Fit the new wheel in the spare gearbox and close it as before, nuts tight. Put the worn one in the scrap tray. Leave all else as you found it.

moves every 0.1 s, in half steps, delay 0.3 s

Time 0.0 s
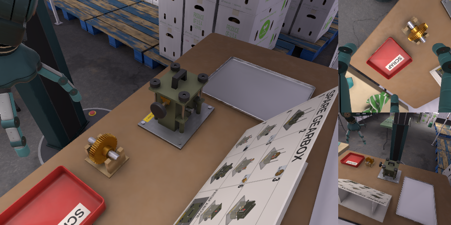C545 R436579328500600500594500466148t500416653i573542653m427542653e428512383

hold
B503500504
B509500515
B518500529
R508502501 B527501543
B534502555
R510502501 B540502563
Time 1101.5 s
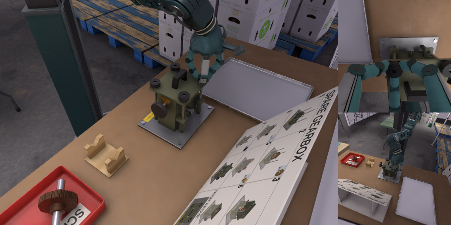C545 R525602391500600500407500464018t500482651i515508651m485508650e468547438

Rt500517491i475486483m522488486
R500498498m523487485
Rt500518490i474485482m523487484
Rt500514493i479488488m518490489
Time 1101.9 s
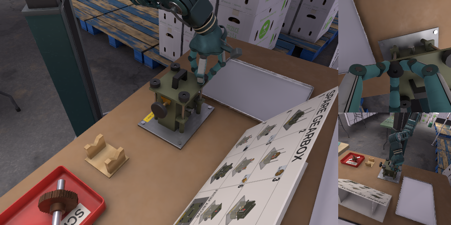C545 R526602392500600500402500481017t500484651i516509651m486508650e467548440

Rt500505498i493496497m507496497
Rt500499500i501500500m499500500
Rt500499500
Rt500498500i501501500m499501500
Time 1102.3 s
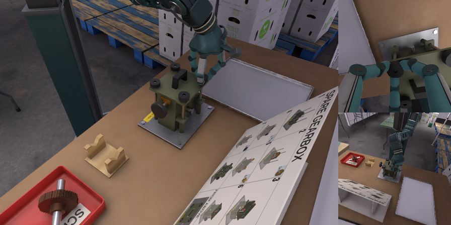C545 R526602392500600500402500480018t500483651i516509652m486508650e467548440

Rt500498499i501501499m499501499
Rt500494500i505503500m495503500
Rt500486500i510506500m488507500
Rt500487501m487507501
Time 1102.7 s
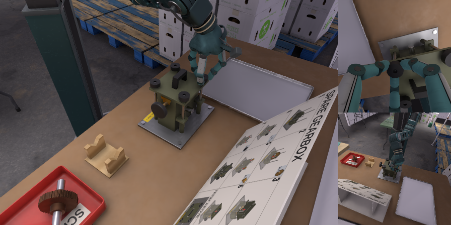C545 R526602391500600500402500481023t500480651i518510652m483510651e467548440

R500502502t500492501i507504501m492505501
hold
R500500502m500500501
R500498502
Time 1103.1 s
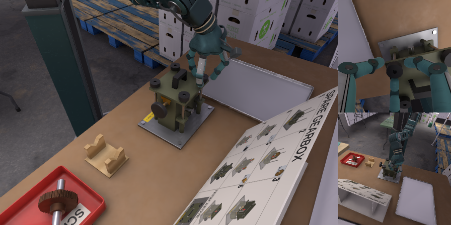C545 R526602391501600500402500482048t500467652i527516652m471517652e467548440

R500486502500504502500
R498472502500508500500
R498462502500510500500
R496458502502510500500
R498454502500512500500
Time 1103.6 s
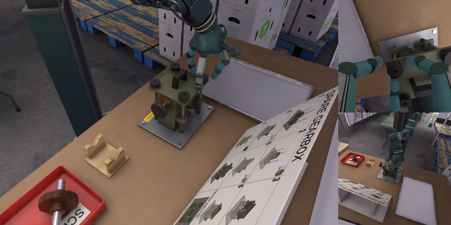C545 R526600391500600499401500484050t500467652i529517653m471517652e467548441

R496456500500512500500
R498474502
R500492500
hold
